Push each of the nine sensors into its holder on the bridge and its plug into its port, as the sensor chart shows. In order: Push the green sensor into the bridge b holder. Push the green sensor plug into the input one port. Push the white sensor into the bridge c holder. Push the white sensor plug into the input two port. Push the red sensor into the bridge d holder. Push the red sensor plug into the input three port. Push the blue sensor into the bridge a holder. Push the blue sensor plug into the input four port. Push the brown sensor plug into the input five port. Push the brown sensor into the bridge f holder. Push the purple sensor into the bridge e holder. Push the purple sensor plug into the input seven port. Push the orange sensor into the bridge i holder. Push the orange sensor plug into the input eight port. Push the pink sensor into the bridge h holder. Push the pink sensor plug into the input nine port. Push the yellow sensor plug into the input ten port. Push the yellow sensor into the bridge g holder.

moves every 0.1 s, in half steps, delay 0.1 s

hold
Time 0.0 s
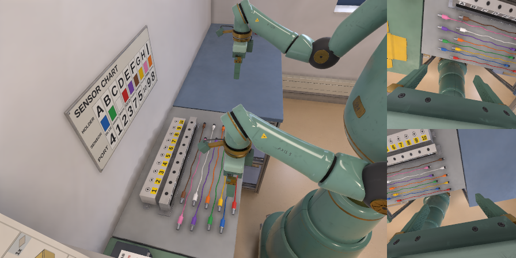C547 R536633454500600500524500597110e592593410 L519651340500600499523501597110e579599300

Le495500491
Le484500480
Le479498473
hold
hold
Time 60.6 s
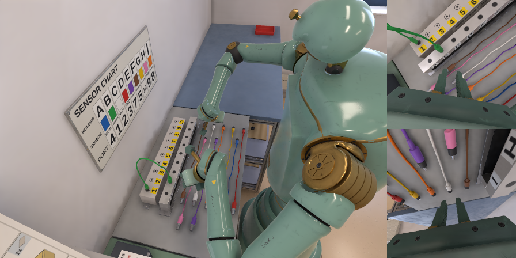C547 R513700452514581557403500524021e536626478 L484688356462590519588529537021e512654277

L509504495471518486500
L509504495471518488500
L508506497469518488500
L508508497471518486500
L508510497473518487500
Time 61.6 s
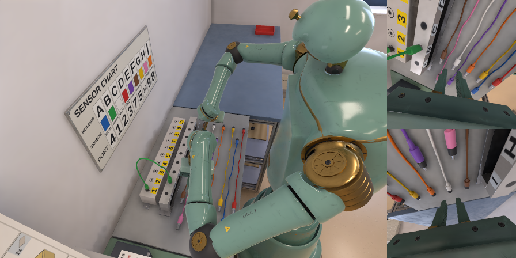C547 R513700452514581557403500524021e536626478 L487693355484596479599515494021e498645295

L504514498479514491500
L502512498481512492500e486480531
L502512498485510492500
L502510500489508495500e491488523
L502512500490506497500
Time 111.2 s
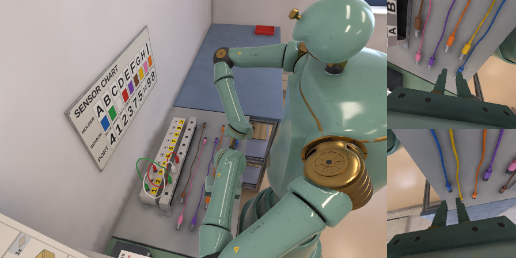C547 R539700426514581557403500524021e522621457 L508694336484597480599515493022e502640276

L513512479479514491500
L510512481481512492500
L510512483483510494500
L508510485487508494500
L507508489491506495500
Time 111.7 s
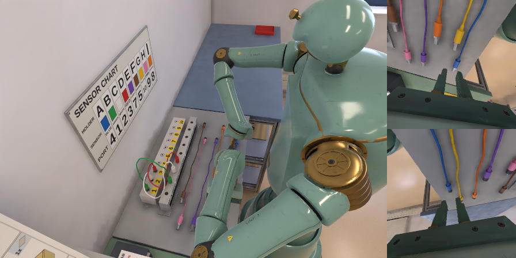C547 R539700426514581557403500524021e522621457 L511698331487593465598506480022e500639281

L507510491492506497500
L507510491494504497500
L507506491494502497500
L505502495
hold
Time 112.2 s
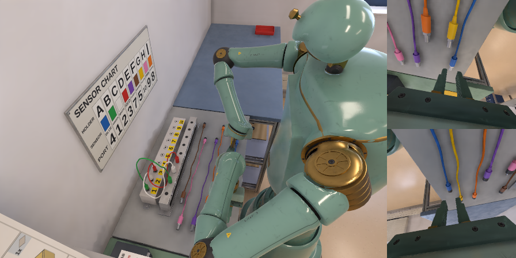C547 R539700426514581557403500524021e522621457 L513700329489591460597501476022e500639282

L500500500
hold
hold
R500504500 L500504500
R500510498 L500508500
R500518498 L500514500
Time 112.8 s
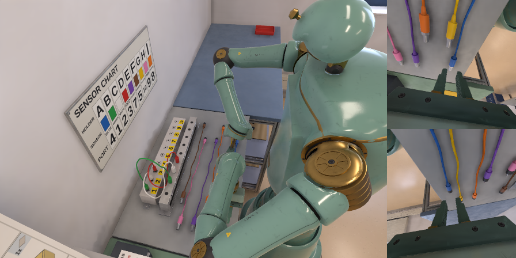C547 R539701426514581557403500524021e522622457 L512701329489591460597501476022e500640282

R500522498 L500520500
R502526498 L500526500
R500528498 L500528500e517528496
R500528498 L502526500
R500524500 L502522500
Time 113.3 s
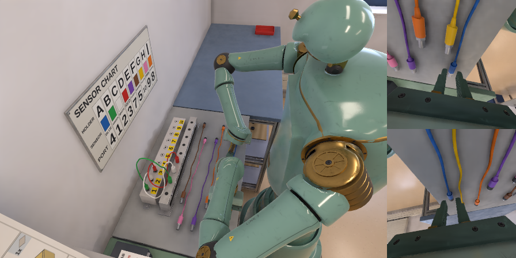C547 R539708426514581557403500524021e523626456 L512707329489591460597501477022e503645281

R500518500 L502516500
R502512500 L502510502
L500504502
L500502500
hold
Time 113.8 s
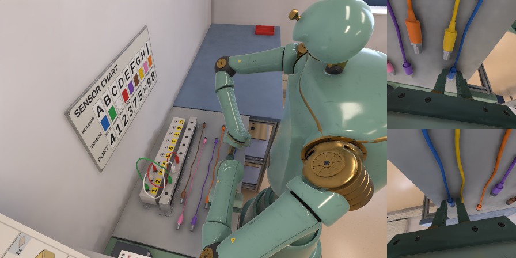C547 R539711426514581557403500524021e524630456 L512710329489591460597501476022e505648281

hold
R500498500500500500479 L502498500500500500478
hold
hold
L500500500
hold
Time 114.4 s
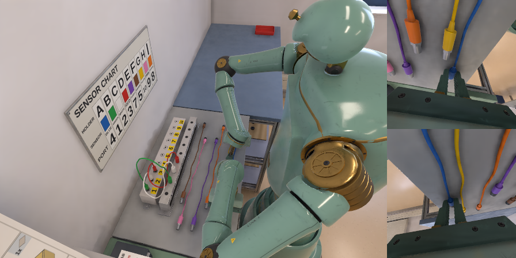C547 R539711426514581557403500524012e524629456 L512710329489591460597501476014e505648281

hold
R500496498 L502494500
R500492498498500502500 L502490502502500500500
R500490496494500501500 L502488504506500499500
R500490496492500503500 L500488504508500499500
R498490496488500503500 L502490502512500497500
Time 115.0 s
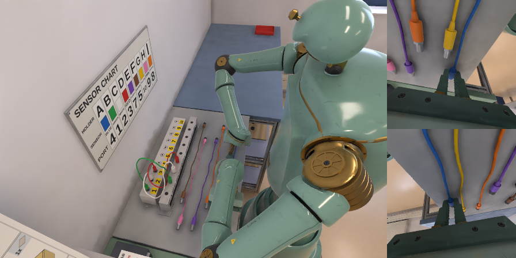C547 R539709425513583554403500524012e524628458 L512708330489592463597502476014e505647280

R498490496483500504500 L502490502517500496500
R499490494477500505500e530506550 L503490504523500495500
R499490492473500507500 L503490506527500493500
R501492492469500508500 L503490506531500492500
R499492490467500508500 L503490506533500492500
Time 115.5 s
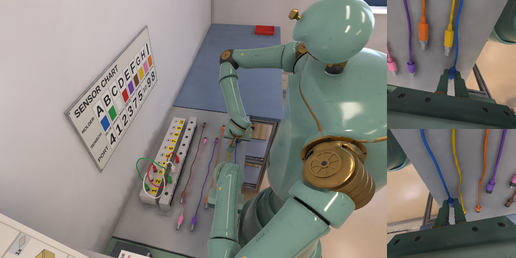C547 R538707423509593535403501524012e532629471 L513706331495599483597501477014e512646268

R497490490467500508500 L501490508533500492500
R495488489467500508500 L501488510533500492500
R494488487467500510500 L501486510533500492500
R494488485467500510500 L499486512533500492500
R490486485467500510500 L496484516535500490500
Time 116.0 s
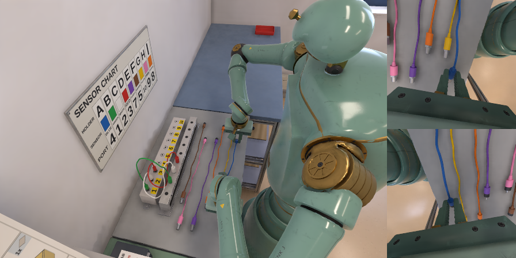C547 R537704419502600505403500523012e547631486 L513703333502599513597501477014e521640255

R484484484465500510500 L494482519537500490500
R482482482465500508500 L492482519537498490500
R480482479465502508500 L489482521535496490500
R476482481465502510500 L487480521535494492500
R472482480465502510500 L485480520533492494500
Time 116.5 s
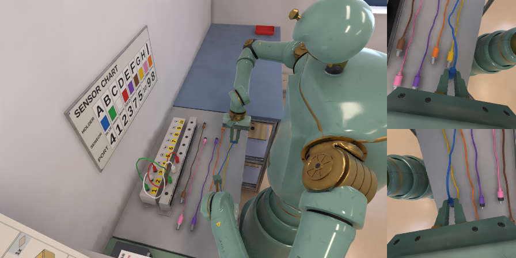C547 R532699414494596474403501524012e561630495 L510698338509589545598501480014e528634247

R472482480469500508500 L485480520531488494500
R470480480471502509500 L483482520529486493500
R464480483473502507500 L482482518529484495500
R458478483475502507500 L478482517527480497500
R452476484475504507500 L476482519526478499500
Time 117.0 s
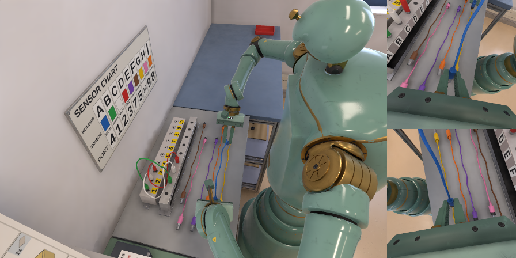C547 R522694409488586450403500525012e566630497 L505693343504574567600500493014e531631244

R446474483475504507500 L473482521526476499500
R439474485475504507500 L471482521524476501500
R435474486477504507500 L469482520524474501500
R433476488479504508500 L469482520522472503500
R431476488479504508500 L469484520520470502500
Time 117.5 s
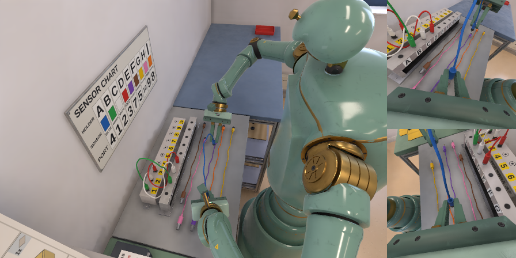C547 R506687405481573434404500528012e563631496 L497689349487557581599500516014e534633243

R431480488481502506500 L471484521520470504500
R433482488485504506500 L472488519518472504500
R433482488487504505500 L474490517514472504500
R435484490489504505500 L474490513509470505500
R437490490494504503500 L474492511507468505500
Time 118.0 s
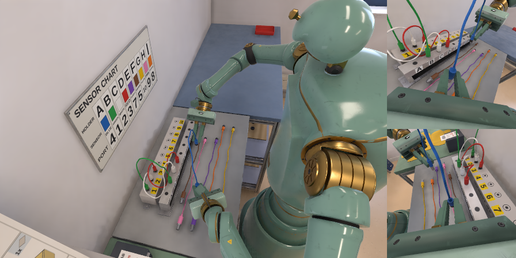C547 R488683401476562425405500530012e555635490 L490686353463545582591500541014e542645246

R441496487496504502500 L479496508504470502500
R441500487498504502500 L483496508502470500500
R439502487500504502500 L483498508500470500500
R439504487500504502500 L485498508500472502500
R439504487500504500500 L487498508500476502500
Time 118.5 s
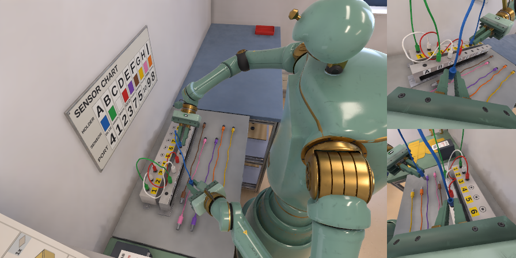C547 R471683398474560424406500533012e545638481 L485685355443542570577499563014e557664258

R441504487500504500500 L487496506500478500500
R445504487e464498463 L487496506500478500500
R455506486500504502500 L489496507500480500500
R463506487 L491496505500484500500
R471506486 L491498505500486500500
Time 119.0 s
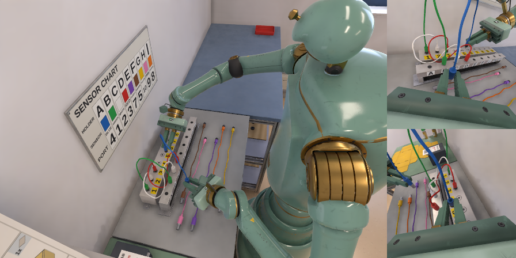C547 R458684394472559424406500535012e537640471 L482684357431542559564499576014e566674271

R479506487 L491498505500488502500
R485504488500502500500 L493498505500490502500
R489504489 L495498505500492500500
R491506489 L495498505502494500500
R491508489 L494498503500496500500
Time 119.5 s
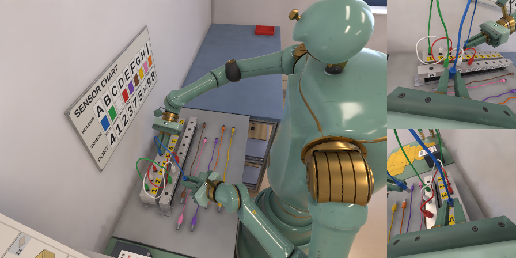C547 R454686391471559425407500536012e533641466 L480684358426542552557499582014e569678279

R493508491500502500500 L496498503500496500500
R493506491 L498498504500496500500
R495506493 L500500504
R497506494 L498500502500498500500
R499508494
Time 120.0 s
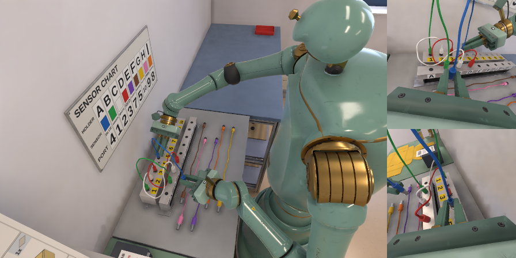C547 R452688389471559425407500537012e532642462 L479684359424542550555499583014e569679282

R499506494 L500498500500498500500
hold
R500500500
hold
hold
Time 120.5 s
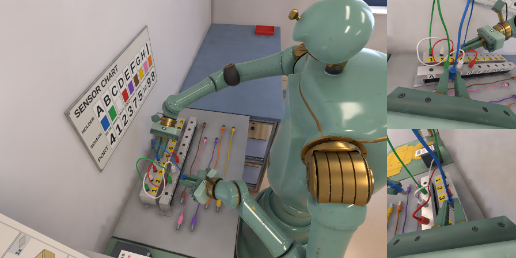C547 R452689388471559425407500537012e532642461 L479684359424542550554499584014e570680283

hold
hold
hold
hold
hold
